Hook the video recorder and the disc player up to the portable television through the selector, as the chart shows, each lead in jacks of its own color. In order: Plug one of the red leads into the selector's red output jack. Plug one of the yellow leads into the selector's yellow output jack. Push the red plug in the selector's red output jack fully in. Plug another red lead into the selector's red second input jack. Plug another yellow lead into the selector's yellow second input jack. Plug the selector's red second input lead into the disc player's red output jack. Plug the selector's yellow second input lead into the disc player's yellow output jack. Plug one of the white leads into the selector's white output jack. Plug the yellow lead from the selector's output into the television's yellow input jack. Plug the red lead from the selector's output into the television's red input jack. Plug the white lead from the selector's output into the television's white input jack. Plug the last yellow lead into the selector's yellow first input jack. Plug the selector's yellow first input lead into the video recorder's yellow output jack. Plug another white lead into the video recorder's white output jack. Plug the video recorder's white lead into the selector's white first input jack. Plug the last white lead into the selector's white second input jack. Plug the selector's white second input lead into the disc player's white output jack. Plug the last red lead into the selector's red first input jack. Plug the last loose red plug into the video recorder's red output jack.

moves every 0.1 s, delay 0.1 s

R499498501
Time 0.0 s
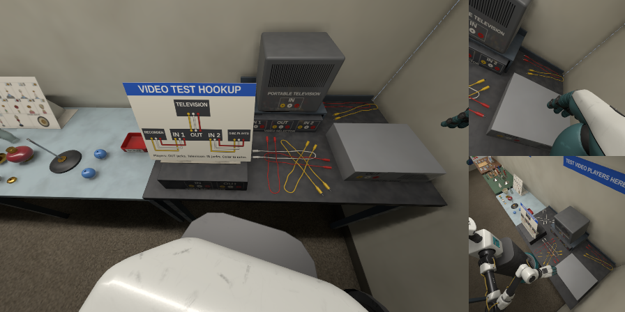C556 R630572308499600499529501596096t515488623i521606624m504606625r487607622l472604602e624553209 E516555

E490498
E465492
E431485
E398478
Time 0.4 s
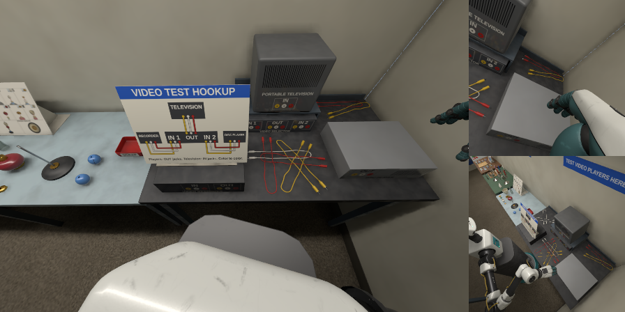C555 R625573316499600499522501597096t515488623i521606624m504606625r487607622l472604602e626553217 E513554

E378473
R498498501 E376473
E394476
E427484
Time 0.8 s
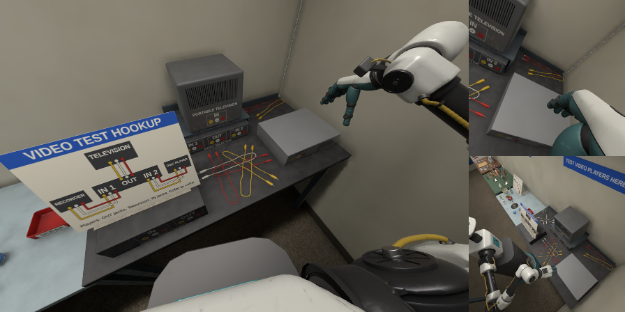C549 R572575363499600499475501597096t515488623i521606624m504606625r487607622l472604602e618555275 E485548

hold
hold
hold
hold
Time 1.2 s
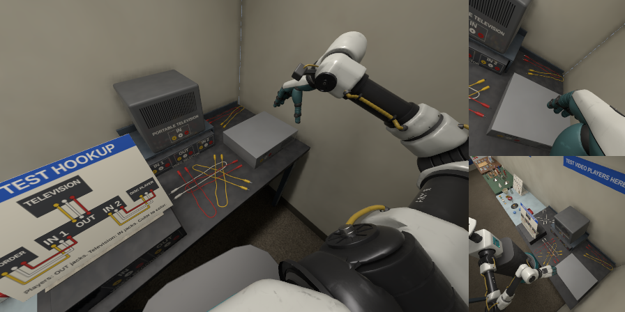C547 R546575374499600499457501590096t515488623i521606624m504606625r487607622l472604602e608556296 E474546

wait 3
Rm500497500
Ri498500500m500480498r500487501l500497502
Ri496500500m501453483r500460494l502476507
Ri495500500m502446459r502440468l506444494
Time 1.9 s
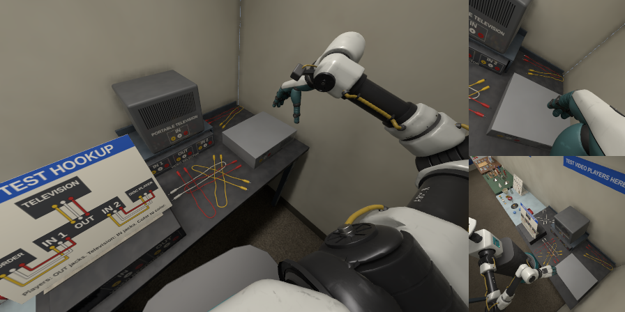C547 R545575374499600499457501590096t515488623i520606624m504591624r487597623l472602604e608556297 E474546

Rm502463455r503452451l507441464
Ri498500500m501487470r502478455l504465454
Rr501496477l501494469
Rm500500496l500501487
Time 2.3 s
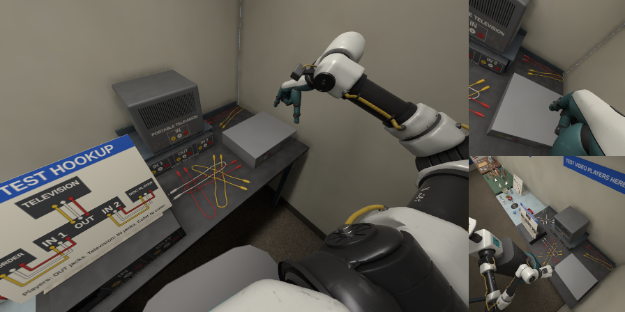C547 R545575374499600499457501590072t515488623i516605624m506544577r490540571l478538567e608556297 E474546

Rr500500498
Rl500500498 B503495505
Rl500500499 B509485515
B517472529
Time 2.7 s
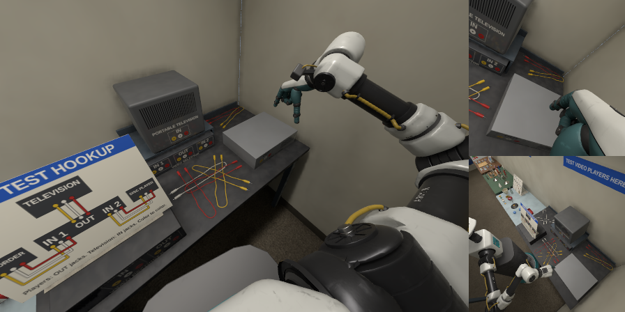C547 R546575374500600499457501590072t515488623i515606624m506544574r490540567l478539560e608556297 E474546

B525460541
B530452549
B533448552
B532449552
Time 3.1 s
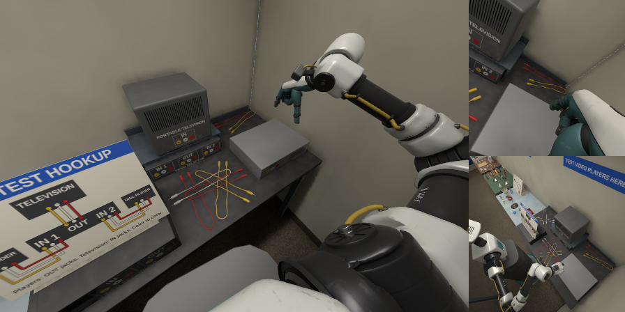C547 R546576375499600499457501590072t515488623i515606624m506544574r490540567l478539560e607557293 E474546

B528456546
B521467535
B513480522
hold
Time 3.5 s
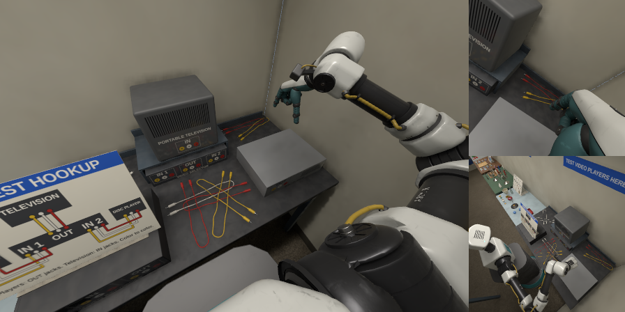C547 R544576373499600498457502590072t515488623i515606624m506544574r490540567l478539560e606556292 E474546

hold
hold
hold
hold
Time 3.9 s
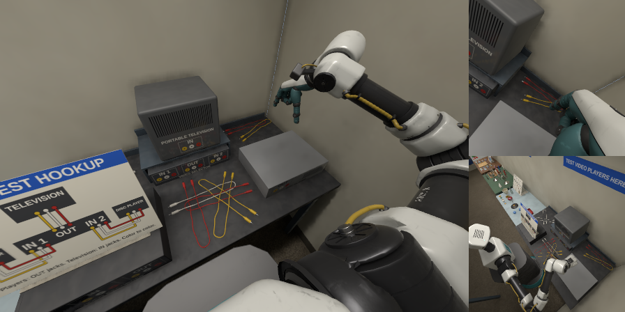C547 R545575374500600499457501590072t515488623i515606624m506544574r490540567l478539560e608556298 E474546

hold
hold
hold
hold
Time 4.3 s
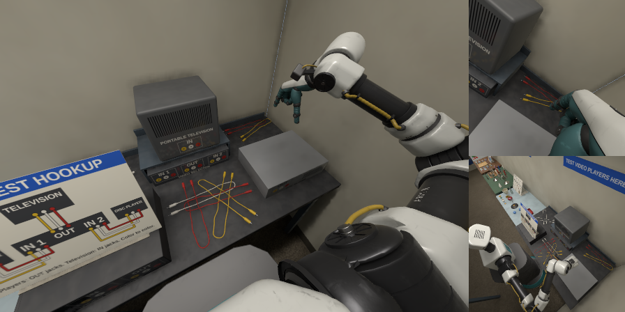C547 R545576374499600498457501590072t515488623i515606624m506544574r490540567l478539560e607556296 E474546

hold
E501500
E514504
E538513
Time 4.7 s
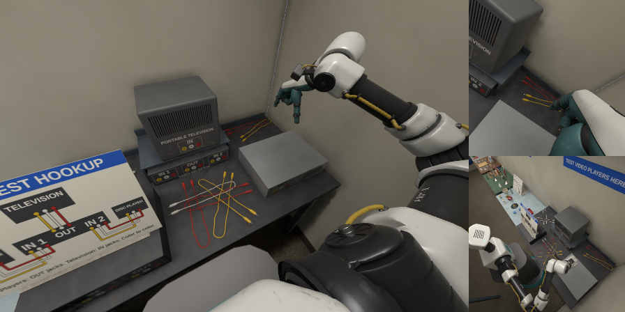C547 R546575374500600499457501590072t515488623i515606624m506544574r490540567l478539560e608556296 E474546

E561521
E569523
E554518
hold
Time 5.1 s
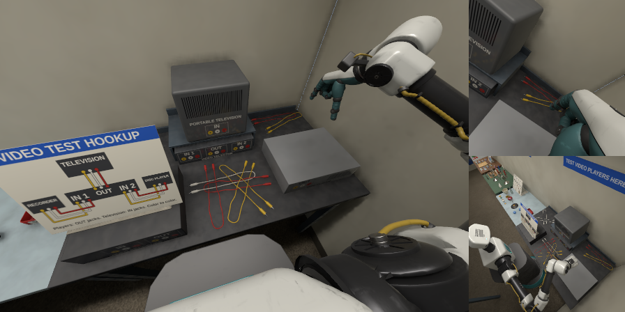C551 R576574361499600499478501598072t515488623i515606624m506544574r490540567l478539560e620555272 E487550

hold
hold
hold
hold
hold
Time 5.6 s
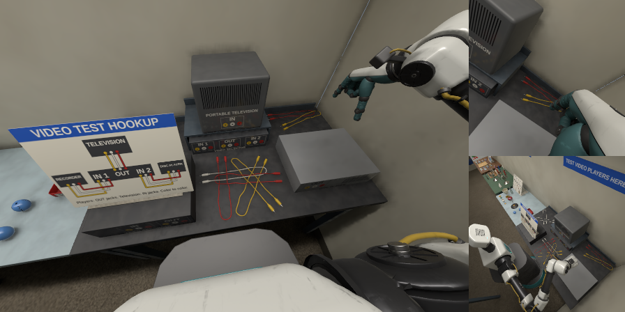C553 R586573355499600499485501599072t515488623i515606624m506544574r490540567l478539560e622554263 E491552

hold
B499500507
B498501521
B496502539
B494502555
B493502565
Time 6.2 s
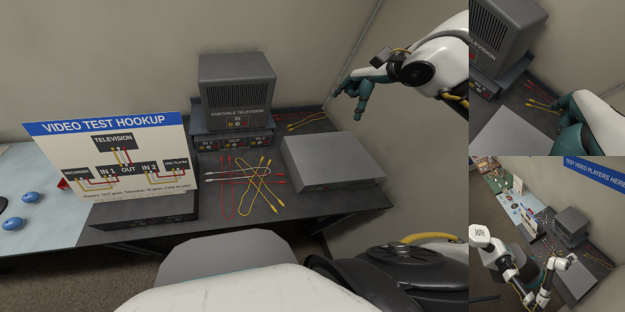C553 R586574355499600499485501599072t515488623i515606624m506544574r490540567l478539560e622554263 E491552

B492502569
B493503568
B493503562
B495502550
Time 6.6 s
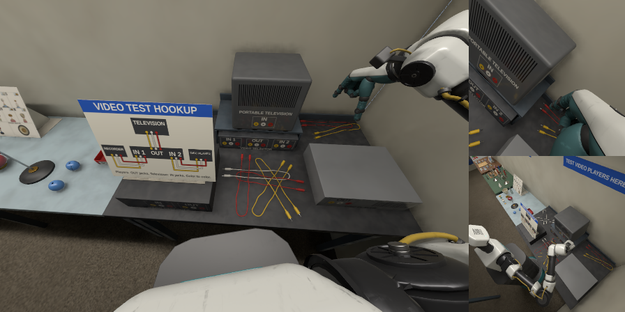C553 R586574355499600499485501599072t515488623i515606624m506544574r490540567l478539560e622554263 E491552

B496501533
B498500515
hold
hold
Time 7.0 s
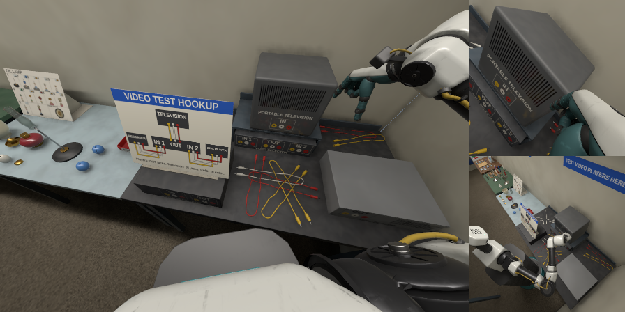C553 R586574355499600499485501599072t515488623i515606624m506544574r490540567l478539560e623554263 E491552

hold
hold
R493501502501497499500t500505501i500495501e497517507
R489505503502493498500t500512502i500489502e493533514
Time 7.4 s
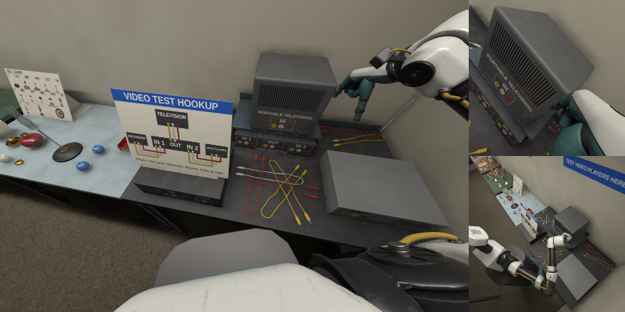C553 R586574355499600499485501599072t515488623i515606624m506544574r490540567l478539560e622554263 E491552

R483510505503489496500t500514501i500486501e490541517
R480513505504487495500t500512500i500487500e488538516
R477514506505486495500t500510500i500489500e486535514
R475518505505485495500t500512500i500488500
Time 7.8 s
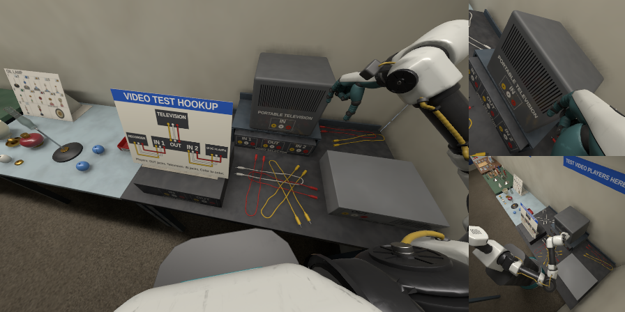C553 R581577357503600503473498596049t515503625i515590625m506544574r490540567l478539560e619568269 E491552

R474517506506484494500t500512500i500488500
R473518506506483494500t500510500i500488500
R473517506505483494500t500509500i500489500
R473517506505483494500t500509500i500495500
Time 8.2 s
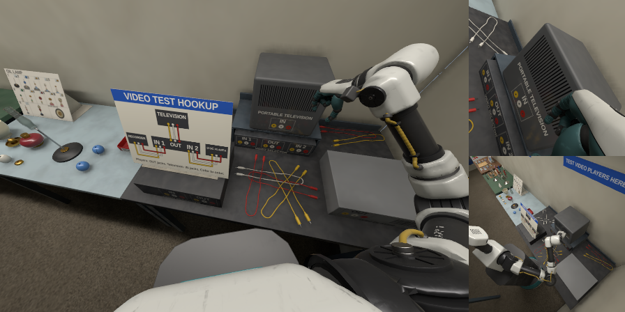C553 R572585359509599512452494588028t515517625i515575626m506544574r490540567l478539560e611584275 E491552

R474517505505484494500t500499500r500501499
R474517504505484494500t501509498i501488497m500500499r500501498l501500499
R474517504505484494500t500504500i500498500m500500501r500501500l501500500
R474516505506483495500t501512498i501491498m500500499r500500499l500500499
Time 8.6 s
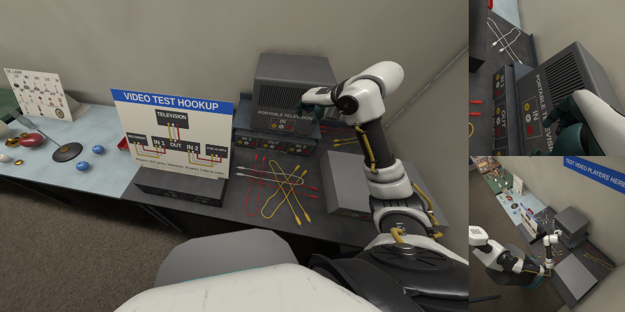C553 R562592362513597521433493574018t515523624i516566625m506544574r490540566l478539560e598599280 E491552

R475516505506483495500t499499500i499504501m500500501r500500501l500500501
R474517505506484494500i499504501
R474517505505484494500t499496501
R474516505505484494500
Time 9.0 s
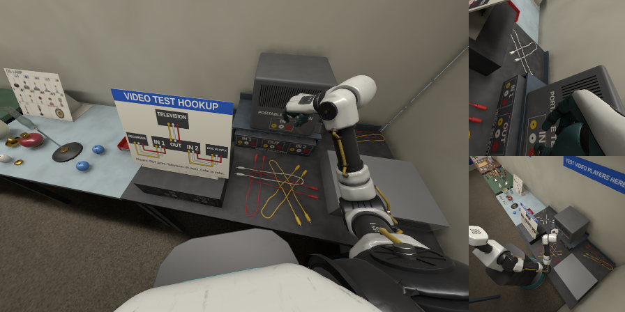C553 R552600365514594532417493556012t515528624i516565625m506544574r490540566l479539560e584610283 E491552

R475516505505483494500l500500499
R476517504505484495500
R479515504505485495500
R483513503504488496500
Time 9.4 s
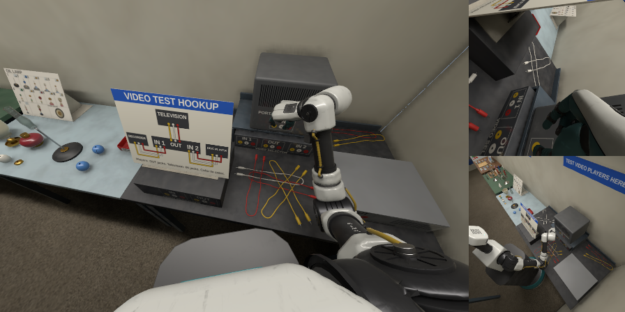C553 R541608367513590542406498533014t515526624i515567626m506544575r490540566l478539559e567618284 E491552

R487509502503491497500
R490506500503493498500
R494502499
R497500499
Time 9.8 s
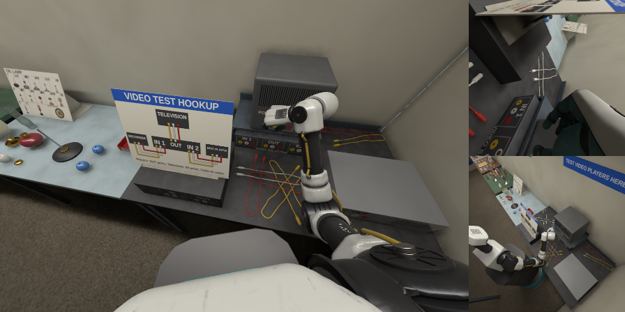C553 R537612369511587548402500521014t515526624i515567626m506544575r490540566l478539559e563620284 E491552

hold
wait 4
R498496498
hold
hold
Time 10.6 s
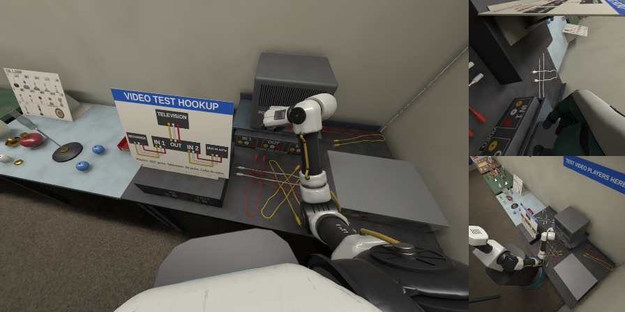C553 R536612369510587548402500521014t515526624i515567626m506544575r490540566l478539559e562620284 E491552

hold
R499508498501500499500
R498518497503500499500
R499530496504500499500
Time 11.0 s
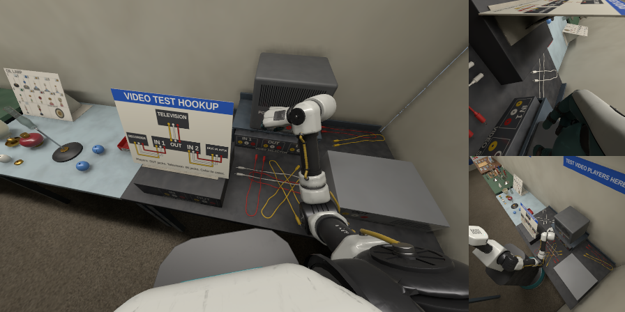C553 R536614368511587549402501521014t515526624i515567626m506544575r490540566l478539559e562620284 E491552

R500536496505500499500
R501543496506501498500
R501545497507501498500
R501547496507500498500
